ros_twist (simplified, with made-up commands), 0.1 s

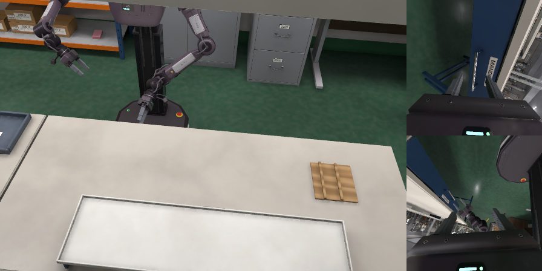R 304 -270 882, 20 73 -66, -95 -2 -31, 84. L 492 65 735, 83 -21 -51, 52 0 85, 53. Base. Camera 1907 478 2130, -69 -4 -72, -9 100 3

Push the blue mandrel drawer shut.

right_twist: {linear: {x: 0.000, y: 0.000, z: 0.000}, angular: {x: 0.00, y: 0.00, z: 0.00}}
right_gripper: {position: 0.087}
left_twist: {linear: {x: -0.120, y: 0.108, z: 0.075}, angular: {x: -0.08, y: 0.24, z: -0.03}}
left_gripper: {position: 0.061}
cmd_vel: {linear: {x: 0.000, y: 0.000}, angular: {z: 0.00}}
